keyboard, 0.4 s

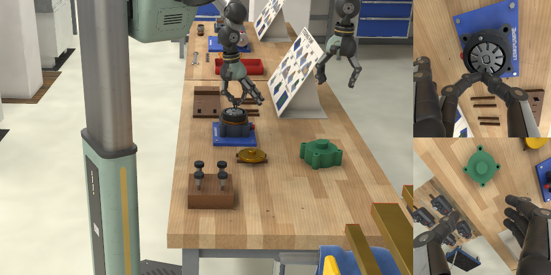R 419 548 1673, -4 100 -2, -90 -3 44, 75, tips 0 -47 145, 23 45 146, 0 45 147, -23 45 147. L 115 683 1834, 14 99 -4, -95 15 28, 0, tips 0 7 143, 23 -87 141, 0 -6 146, -23 -87 141. Base. Camera 806, 1 41 91, 100 -1 0

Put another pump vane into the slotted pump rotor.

R> x1 L> a2 f2 k1 q1
